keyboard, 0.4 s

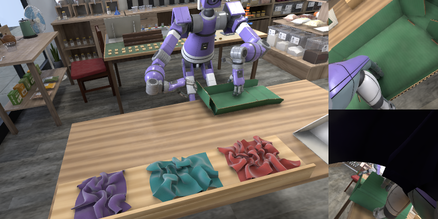R 106 572 993, 69 72 8, 72 -69 9, 51, tips 15 14 125, 21 80 125, 4 80 125, -12 81 122. L 369 620 1085, -11 88 46, -20 -48 86, 72, tips 15 -5 126, 19 -91 126, 4 -92 125, -13 -89 122. Base. Camera 658, -4 57 82, 100 7 0

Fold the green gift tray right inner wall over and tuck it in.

R> x1 L> x10 thumb 0 -4 -1 index 0 3 -1 middle 0 3 0 ring 0 4 0
